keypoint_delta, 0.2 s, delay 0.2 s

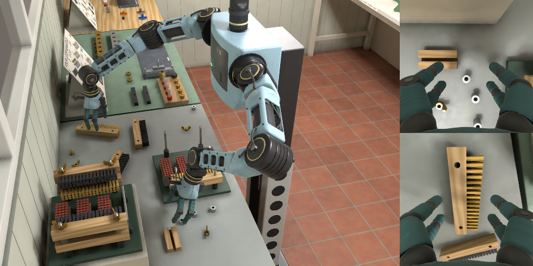R -453 1054 1536, 0 100 0, 19 0 98, 77, tips 19 -47 131, 19 47 131, -19 46 131, -19 -47 131. L -85 1047 1004, -37 92 -9, -23 0 97, 72, tips 19 44 132, 19 -44 131, -19 -44 131, -19 44 131. Base. Camera 1115, -1 59 81, 100 1 0

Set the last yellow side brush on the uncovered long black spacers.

R501517499499500495500500504t500500500i500501500m500500500r500500500 L500500500502501496500501505i500500500m500500500r500501500
